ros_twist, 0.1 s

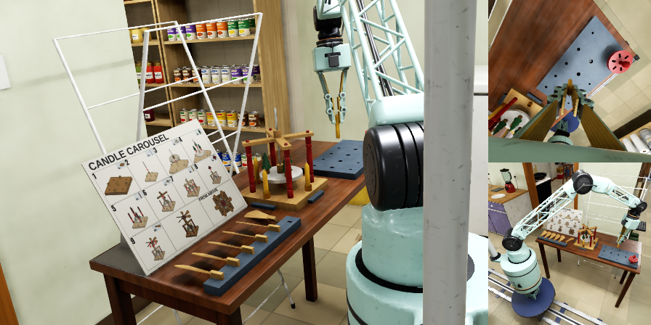R 323 -843 165, -8 18 -98, -94 -35 1, 12. Base. Camera -14 801 579, 37 -87 -31, -93 -36 -11

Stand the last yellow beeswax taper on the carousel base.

twist: {linear: {x: 0.108, y: 0.208, z: 0.004}, angular: {x: 0.03, y: 0.03, z: -0.66}}
gripper: {position: 0.000}
cmd_vel: {linear: {x: 0.000, y: 0.000}, angular: {z: 0.00}}
